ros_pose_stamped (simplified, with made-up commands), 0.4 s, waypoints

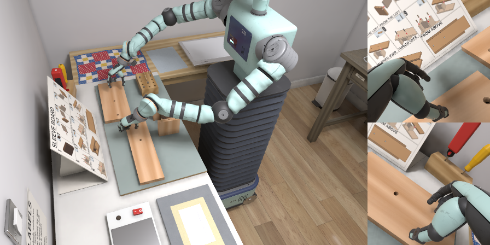R 598 -252 933, 1 26 -97, 100 -4 0, 36, tips 13 6 104, 13 73 105, 5 37 63. L 614 74 931, -2 -25 -97, -100 3 1, 37, tips 13 -5 104, 13 -73 106, 5 -36 62. Base. Camera 746 980 1867, -29 -65 -70, -93 36 5
right_pose: {position: {x: 0.5985, y: -0.2520, z: 0.9331}, orientation: {x: -0.715, y: -0.687, z: -0.093, w: 0.092}}
right_gripper: {position: 0.0364}
right_thumb: {thumb_x: 0.0127, thumb_y: 0.0058, thumb_z: 0.1042}
right_index: {index_x: 0.0125, index_y: 0.0725, index_z: 0.1050}
right_middle: {middle_x: 0.0053, middle_y: 0.0370, middle_z: 0.0627}
left_pose: {position: {x: 0.6136, y: 0.0739, z: 0.9306}, orientation: {x: 0.690, y: -0.713, z: 0.084, w: 0.092}}
left_gripper: {position: 0.0368}
left_thumb: {thumb_x: 0.0126, thumb_y: -0.0054, thumb_z: 0.1044}
left_index: {index_x: 0.0130, index_y: -0.0731, index_z: 0.1055}
left_middle: {middle_x: 0.0050, middle_y: -0.0364, middle_z: 0.0620}
base: {forward: 0.0000, left: 0.0000, turn_left: 0.000}

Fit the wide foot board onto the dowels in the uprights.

right_pose: {position: {x: 0.6059, y: -0.2624, z: 0.9306}, orientation: {x: -0.716, y: -0.686, z: -0.092, w: 0.089}}
right_thumb: {thumb_x: 0.0127, thumb_y: 0.0062, thumb_z: 0.1041}
right_index: {index_x: 0.0125, index_y: 0.0720, index_z: 0.1050}
right_middle: {middle_x: 0.0053, middle_y: 0.0371, middle_z: 0.0628}
left_pose: {position: {x: 0.6200, y: 0.0665, z: 0.9296}, orientation: {x: 0.690, y: -0.713, z: 0.085, w: 0.091}}
left_gripper: {position: 0.0366}
left_thumb: {thumb_x: 0.0127, thumb_y: -0.0052, thumb_z: 0.1044}
left_index: {index_x: 0.0130, index_y: -0.0733, index_z: 0.1055}
left_middle: {middle_x: 0.0049, middle_y: -0.0364, middle_z: 0.0617}
base: {forward: 0.0000, left: -0.0001, turn_left: 0.000}
